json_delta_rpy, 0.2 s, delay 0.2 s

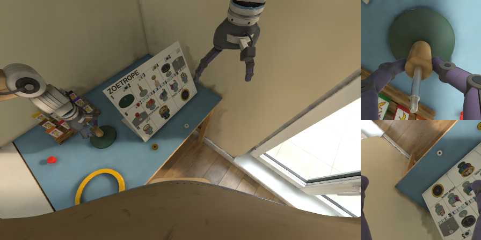R 392 -118 1104, 0 0 -100, 0 100 0, 126, tips 0 -74 146, 0 74 147. L 367 385 821, 6 -2 -100, -100 -6 -6, 24, tips 0 19 145, 0 -22 146. Base. Camera 86 2 1388, 50 0 -86, 0 -100 0

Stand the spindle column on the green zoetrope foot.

{"left": {"position": {"x": 0.6, "y": 0.0, "z": -1.5}, "rotation": {"roll": 0.0, "pitch": 0.6, "yaw": 0.0}, "grip": 0.08}}
